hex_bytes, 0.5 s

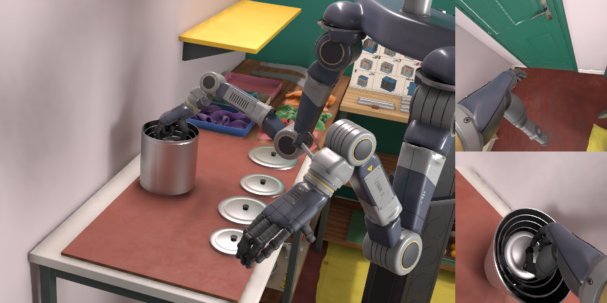R -107 772 1673, -2 100 -7, -100 -2 0, 8, tips 18 30 107, 18 61 109, 7 45 63, -10 43 56, -22 42 51. L 147 609 906, 0 100 0, 86 0 50, 96, tips 15 29 113, 21 -123 113, 4 -123 114, -13 -124 111, -29 -119 91. Base. Camera 910, 4 42 91, 100 -9 0

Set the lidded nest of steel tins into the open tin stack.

800800800800800800D547F27D47F47EF83D7EF8007EF87D8047D784A8047E1848800800800800800800000800800800800800800800800800800800800800800800800800800
